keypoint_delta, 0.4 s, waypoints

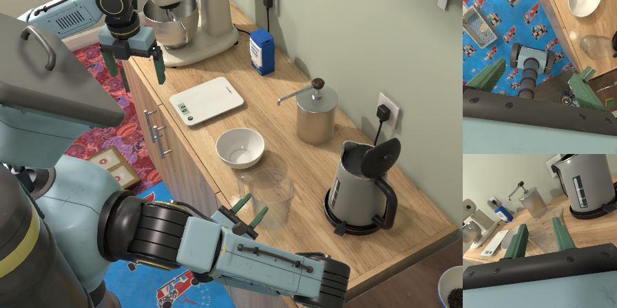R -19 1069 771, 58 12 81, 75 32 -58, 42. L -273 772 939, 0 100 0, 96 0 -30, 110. Camera 2056, -5 75 66, 100 7 0

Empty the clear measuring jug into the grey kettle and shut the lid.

R625442484530469485501515494 L500500500
